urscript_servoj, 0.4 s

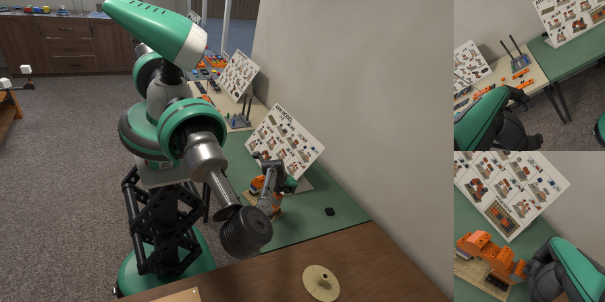R joints 1 77 -22 134 37 -54 47, 382 -244 135, 0 0 -100, 98 19 0, 0, tips 21 44 81, 17 47 124, 6 44 74, -10 40 66, -22 38 60. L joints 13 134 -97 121 55 41 36, 114 503 143, 3 -17 -98, -100 2 -3, 50, tips 15 -14 124, 24 -79 125, 7 -79 125, -10 -40 66, -21 -39 59. Torso joints 340. Base. Camera -194 -785 884, 40 69 -60, 90 -42 11
servoj([0.0089, 1.3440, -0.3898, 2.3410, 0.6474, -0.9497, 0.8281]) # right
rq_move(255) # right
set_thumb([0.021, 0.044, 0.081]) # right
set_index([0.017, 0.047, 0.124]) # right
set_middle([0.006, 0.044, 0.074]) # right
set_ring([-0.010, 0.040, 0.066]) # right
set_little([-0.022, 0.038, 0.060]) # right
servoj([0.2211, 2.3422, -1.6978, 2.1138, 0.9665, 0.7135, 0.6303]) # left
rq_move(122) # left
set_thumb([0.015, -0.014, 0.124]) # left
set_index([0.024, -0.079, 0.125]) # left
set_middle([0.007, -0.079, 0.125]) # left
set_ring([-0.010, -0.040, 0.066]) # left
set_little([-0.021, -0.039, 0.059]) # left
set_torso([0.340])
set_base([0.000, 0.000, 0.0000])

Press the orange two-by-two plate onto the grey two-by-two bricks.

servoj([0.0077, 1.3323, -0.3977, 2.3338, 0.6356, -0.9483, 0.8247]) # right
set_index([0.017, 0.048, 0.125]) # right
set_middle([0.006, 0.043, 0.075]) # right
set_ring([-0.010, 0.040, 0.067]) # right
set_base([0.000, 0.000, -0.0001])
